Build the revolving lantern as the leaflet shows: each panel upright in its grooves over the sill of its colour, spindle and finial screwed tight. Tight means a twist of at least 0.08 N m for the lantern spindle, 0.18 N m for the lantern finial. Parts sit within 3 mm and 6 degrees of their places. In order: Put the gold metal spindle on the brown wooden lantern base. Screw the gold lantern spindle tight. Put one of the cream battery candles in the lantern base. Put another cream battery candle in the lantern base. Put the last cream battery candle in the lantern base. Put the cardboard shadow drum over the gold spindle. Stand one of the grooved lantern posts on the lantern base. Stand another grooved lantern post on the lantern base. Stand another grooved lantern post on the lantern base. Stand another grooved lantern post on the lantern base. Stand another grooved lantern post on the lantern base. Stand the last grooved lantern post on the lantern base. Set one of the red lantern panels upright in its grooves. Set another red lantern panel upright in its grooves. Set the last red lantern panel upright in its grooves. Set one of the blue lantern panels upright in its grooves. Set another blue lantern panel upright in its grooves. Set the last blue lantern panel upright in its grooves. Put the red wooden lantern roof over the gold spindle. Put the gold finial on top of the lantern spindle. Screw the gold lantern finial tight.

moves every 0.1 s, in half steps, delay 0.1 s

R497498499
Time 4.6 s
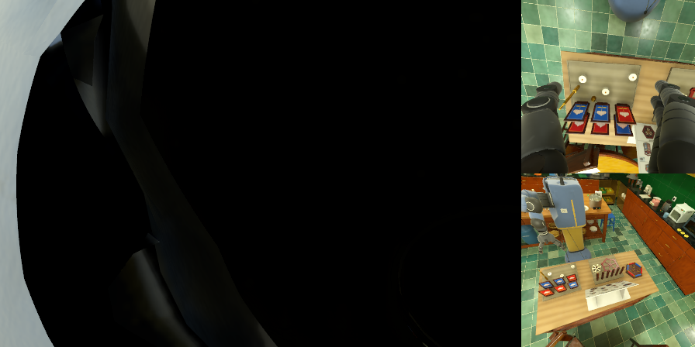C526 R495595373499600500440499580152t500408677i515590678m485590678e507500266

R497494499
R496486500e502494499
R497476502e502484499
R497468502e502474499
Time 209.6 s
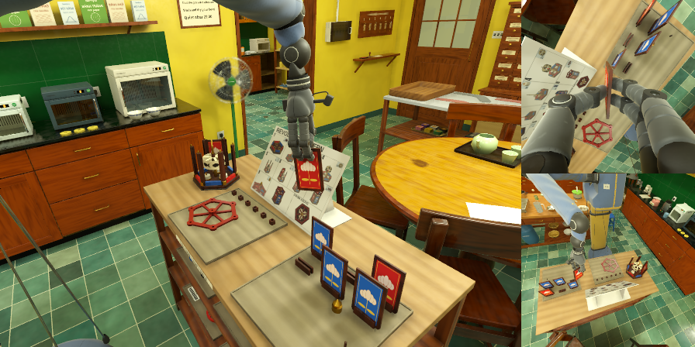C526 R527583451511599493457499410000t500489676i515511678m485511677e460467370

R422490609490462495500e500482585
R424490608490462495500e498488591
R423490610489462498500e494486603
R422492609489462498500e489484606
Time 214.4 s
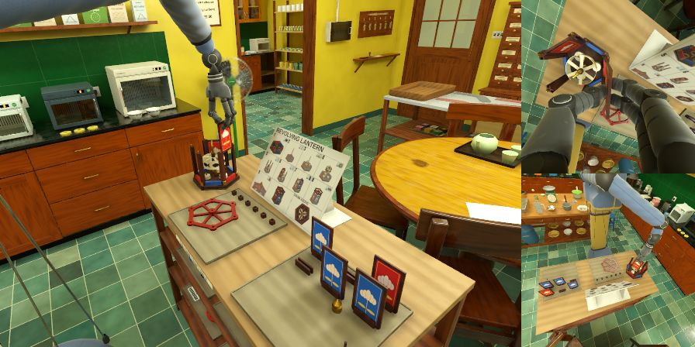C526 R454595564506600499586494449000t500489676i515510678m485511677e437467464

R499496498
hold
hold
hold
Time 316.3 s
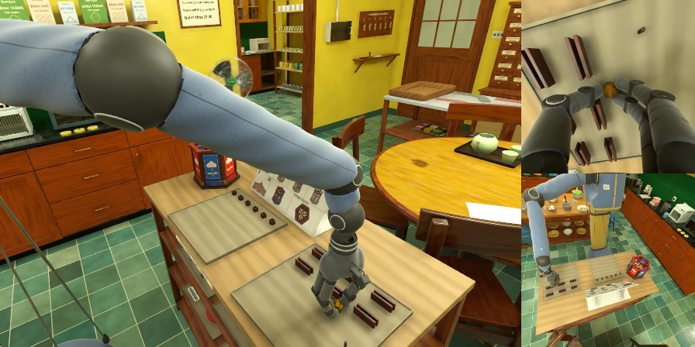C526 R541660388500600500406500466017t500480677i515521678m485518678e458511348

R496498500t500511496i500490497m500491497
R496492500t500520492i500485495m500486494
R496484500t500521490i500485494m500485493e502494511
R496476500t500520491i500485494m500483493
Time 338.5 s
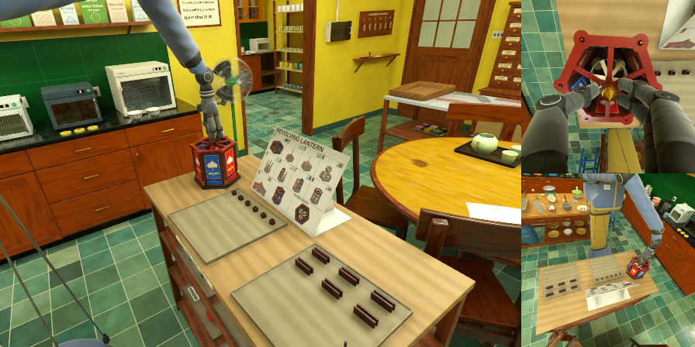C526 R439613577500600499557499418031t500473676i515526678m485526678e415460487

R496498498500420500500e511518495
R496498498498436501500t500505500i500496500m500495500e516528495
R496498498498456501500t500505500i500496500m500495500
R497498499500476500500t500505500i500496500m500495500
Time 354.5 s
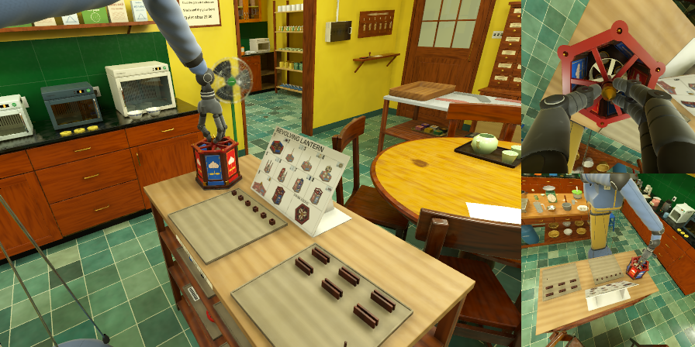C526 R440614575500600500590500456018t500477677i515516678m485518679e423467481

R497500499500570500500t500520492i500489495m500487494
R498498501500582500500t500523490i500485494m500483493
R497498499499586498500
R497498499499586498500
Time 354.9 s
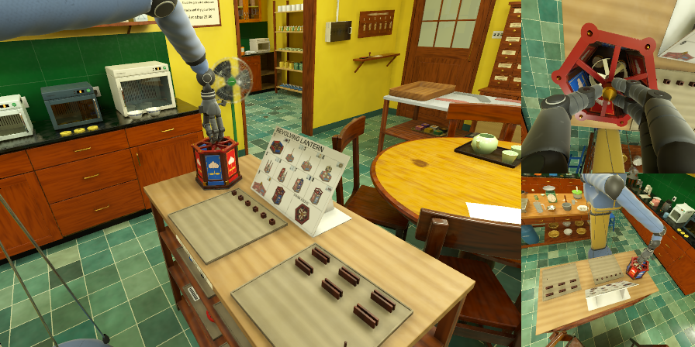C526 R440614575500600500555500416013t500480676i515515677m485517678e430478476

R499498498501586497500t500521491i500487495
R499498498502586499500
R499498498502586499500
R499498498500586500500e501530502
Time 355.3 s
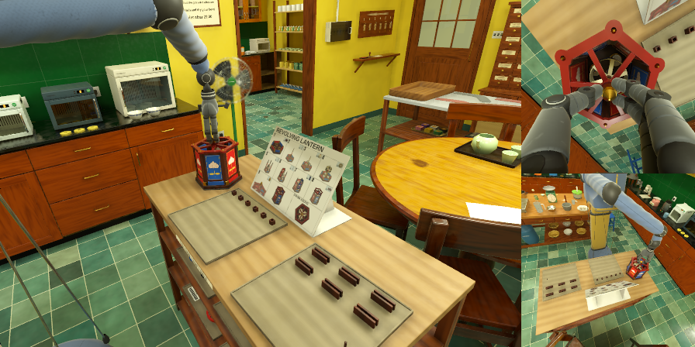C526 R441614575500600500494500400013t500480676i515515677m485517678e433486474

R499498498500584500500
R499498498499584498500
R499498498501586497500
R499498498502586499500e501518502
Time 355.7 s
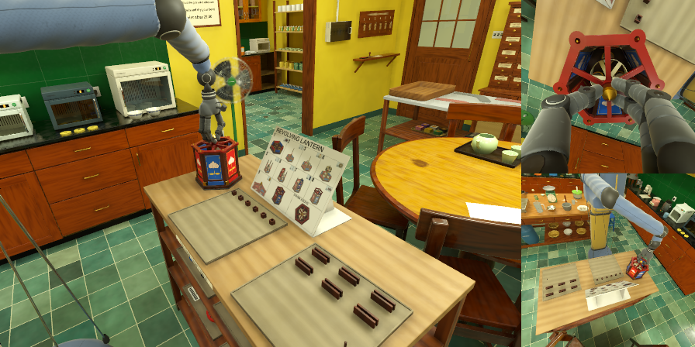C526 R441614575500600500436500423013t500481676i515515677m485517678e435491472

R499498498502586499500
R499498498501586497500e497516507
R498498497501586497500e496508505
R498498497500586500500m500482493e497508507
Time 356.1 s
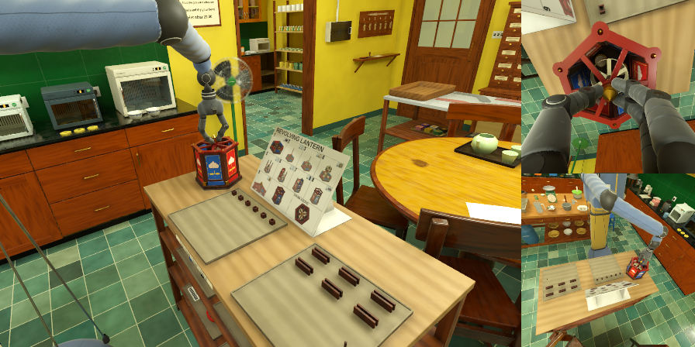C526 R441614575500600500403500477013t500481676i515515677m485518678e436495471

R499498498500586500500
R499498498501586497500e495506508
R498498497501586497500e494490509
R498498497501586497500
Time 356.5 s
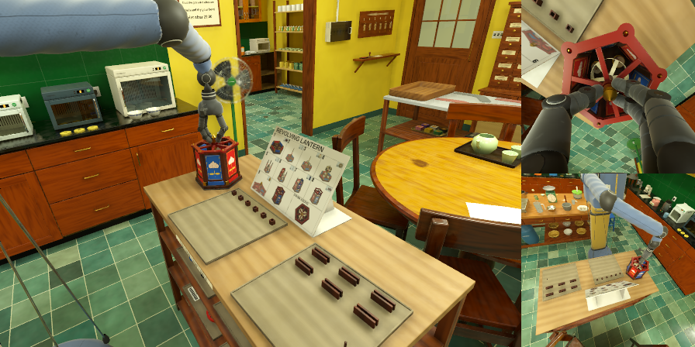C526 R441614575500600500408500539012t500481676i515515677m485518678e436496471

R498498497501586497500
R499498498502582499500
R499498498500570500500e491474515
R499498498499562498500
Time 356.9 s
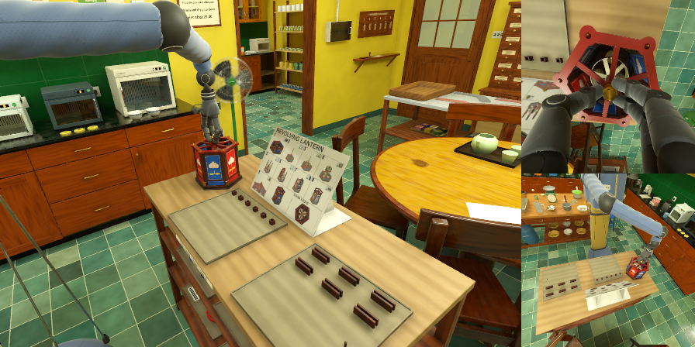C526 R441614574500600500448499585012t500482676i515515677m485518678e437499469

R497498499499564498500e487476517
R497498499502566499500
R499498498501562497500e492494510
R498498497499556498500
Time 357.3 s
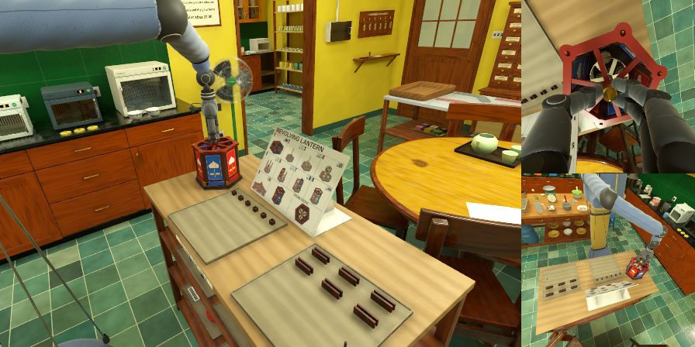C526 R440614574500600500492500600012t500482676i515514677m485518678e436493471

R499498498499550498500t500518492m500480492e495506510
R499498498500544500500
R499498498500536500500e492498510
R499498498500528500500
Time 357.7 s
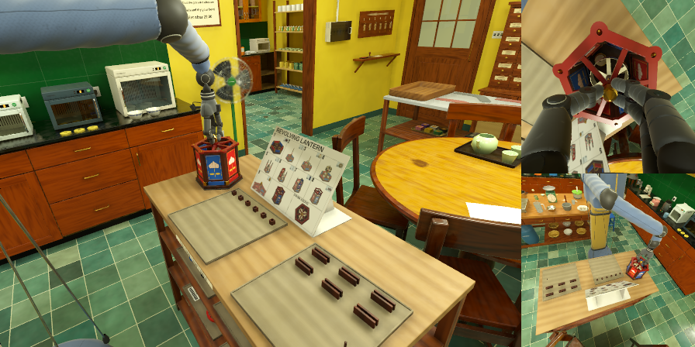C526 R440614574500600500527500596011t500482676i515514677m485518678e436493471

R499498498499522498500e493496511
R498498497499516498500
R499496498499512498500
R499498498500508500500
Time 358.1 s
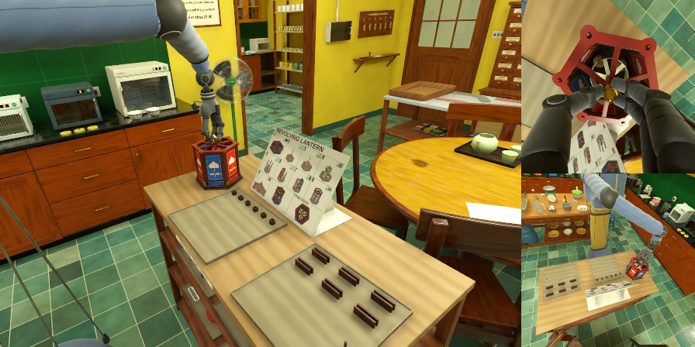C526 R440614574500600500540500592011t500482676i515514677m485518678e436491471

hold
hold
R499498498499512498500
R499498498499528498500
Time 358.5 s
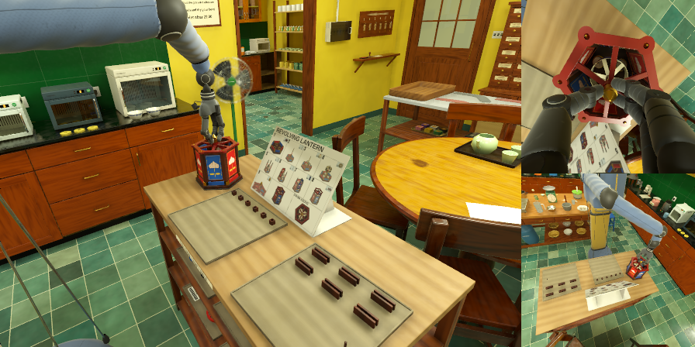C526 R440614574500600500545500589011t500482676i515514677m485518678e436492471

R499498498500538500500
R499498498500540500500e490494511
R499498498500534500500
R497496499499524498500
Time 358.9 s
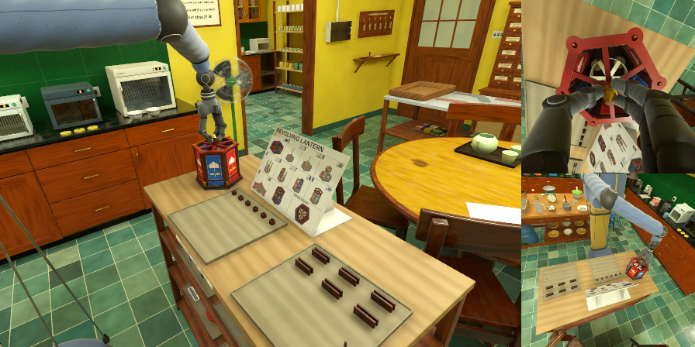C526 R440614575500600500565500576011t500482676i515514677m485518678e436493471

R498496497499512498500
Ri500490496m500479491
hold
hold
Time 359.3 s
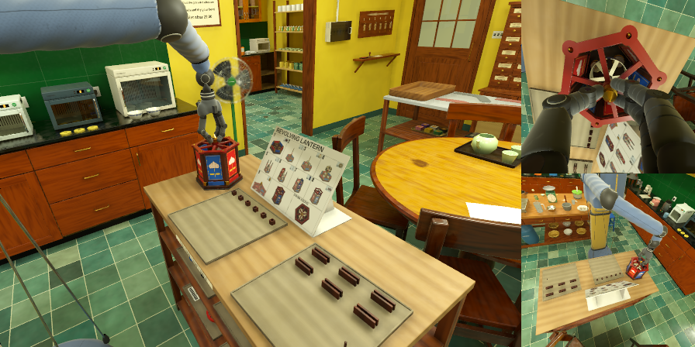C526 R440614575500600500573500569011t500482676i515513677m485519678e436493471

R499498498500514500500
R497498499500528500500
R497498499499538498500
R497498499499540498500e493516511
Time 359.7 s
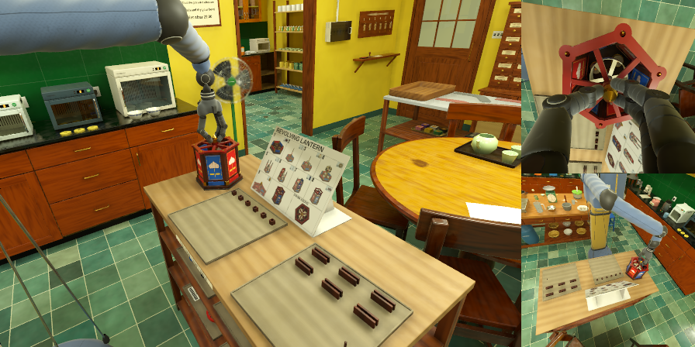C526 R440614575500600500581500559011t500482676i515513677m485519678e436494470

R497498499500532500500
R497498499500522500500
R496496498500512500500
hold
